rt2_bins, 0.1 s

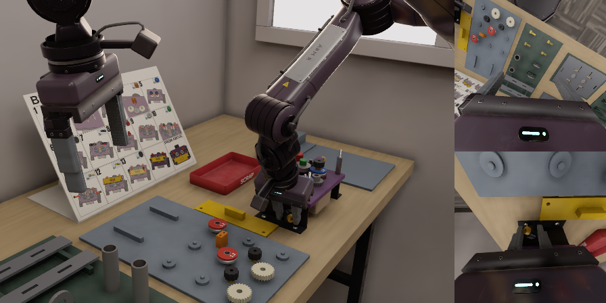R 463 -164 34, 4 -44 -90, 100 8 0, 29. L 524 287 303, -4 -14 -99, -36 92 -11, 110. Base. Camera 85 652 541, 51 -77 -38, -82 -57 3

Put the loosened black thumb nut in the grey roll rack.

0 128 132 133 132 125 116 199 128 128 128 128 128 128 0 128 128 128
